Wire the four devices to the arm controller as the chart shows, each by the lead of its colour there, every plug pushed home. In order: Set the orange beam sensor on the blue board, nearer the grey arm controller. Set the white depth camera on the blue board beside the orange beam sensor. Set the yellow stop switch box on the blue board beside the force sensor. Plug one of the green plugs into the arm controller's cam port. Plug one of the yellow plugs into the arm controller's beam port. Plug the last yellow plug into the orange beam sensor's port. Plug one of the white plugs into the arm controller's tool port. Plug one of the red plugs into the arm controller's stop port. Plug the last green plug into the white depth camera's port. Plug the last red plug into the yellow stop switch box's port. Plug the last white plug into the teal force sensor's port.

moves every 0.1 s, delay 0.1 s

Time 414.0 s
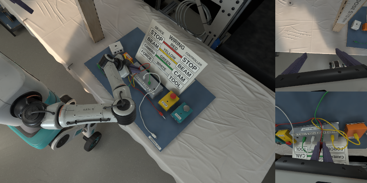C569 R506713365561577520468501595013e491639283 L345657434516595525582501443128e269628409

R502490497499519500500
R502490496500519500500
R502491496500520500500
R502495496500520500500
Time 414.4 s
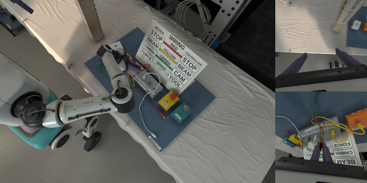C569 R507708364564577501497501600013e489638294 L345657434516595525582501443128e269628409

R501499497500519499500
R502500497500519499500
R502500497500519500500
R502501497500519500500
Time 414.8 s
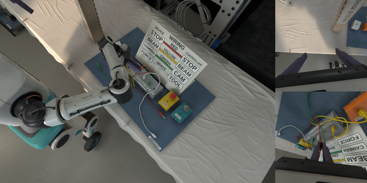C569 R507707363562577482527501596013e487639303 L345657434516595525582501443128e269628409

R502501497500517500500
R501500498500510500500
hold
hold
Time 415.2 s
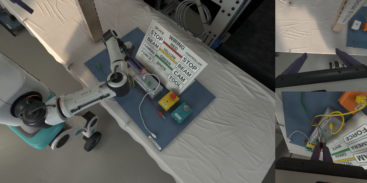C569 R508707361555577468549502587013e484640310 L345657435516595525582501443128e269628409

R501501494
R501504490
R502511493
R501517497500501500500
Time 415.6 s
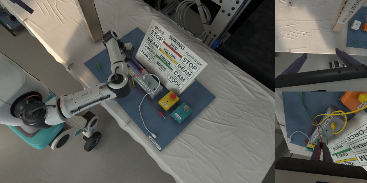C569 R508708359555577468549501587013e485640308 L345657434516595525582501443128e269628409

R500516500
R499512503
R497507509
R495502514
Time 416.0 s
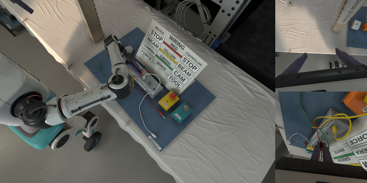C569 R508714359555577467550501587013e485644309 L345657434516595525582501443128e269628409

R494500516
R494500514
R496500509
R499499505
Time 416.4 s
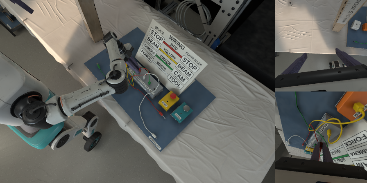C569 R506715365555577467550502587013e482644315 L345657434516595525582501443128e269628409

hold
hold
hold
R499501500
R499502501
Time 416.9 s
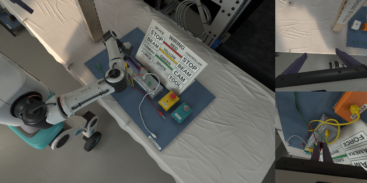C569 R506715366555577467549501587013e481644316 L345657434516595525582501443128e269628409

R499504501
R500504500
R500506500
R500507500
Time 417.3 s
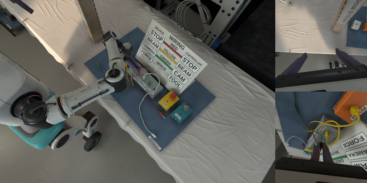C569 R505716367555577467549501587013e481645316 L345657434516595525582501443128e269628409

R499505500
hold
hold
R500505501
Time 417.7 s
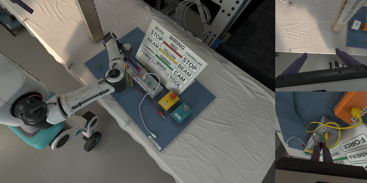C569 R505718367555577467549501587013e481646316 L345657434516595525582501443128e269628409

R500509501
R500511500
R500513500
R500514500
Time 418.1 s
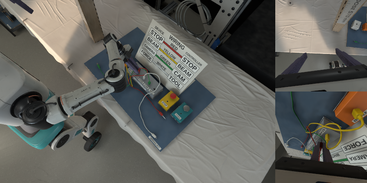C569 R505720367555576467550501587013e481647317 L345657434517595525582501443128e269628409

R500516501
R500517501
R499516500
hold
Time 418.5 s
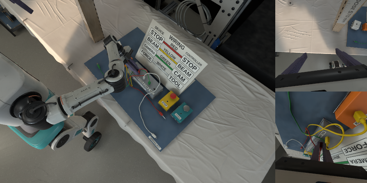C569 R505724367556576467550501587013e480649318 L345657434517595525582501443128e269628409

hold
R500509501
R500504501
hold
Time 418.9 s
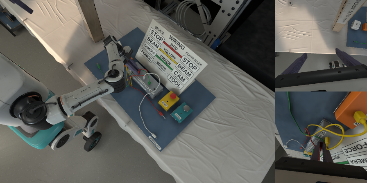C569 R505724367556576467550501587013e480649318 L345657434517595525582501443128e269628409

R499503501
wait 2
R499503501500499501515
R499503501500499501513
hold
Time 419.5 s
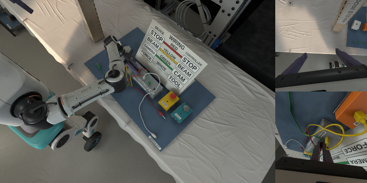C569 R505724367555577468549501587013e480649317 L345657434517595525582501443128e269628409

hold
hold
hold
R498499502
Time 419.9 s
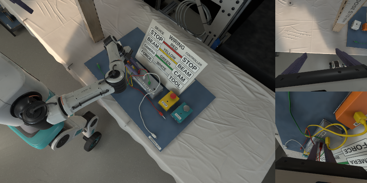C569 R505724367555577468549501587025e481649317 L345657434517595525582501443128e269628409

R495493503
R490487506
R485481509500501499500
R485476509502502503512
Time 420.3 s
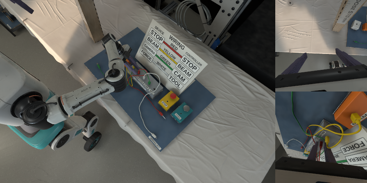C569 R502720368555577468549501587025e480648317 L345657434516595525582501443128e269628409

R490470508505503510500
R492466505508505514500
R491465501509506515500e509476484
R488467502509506515500e508475483
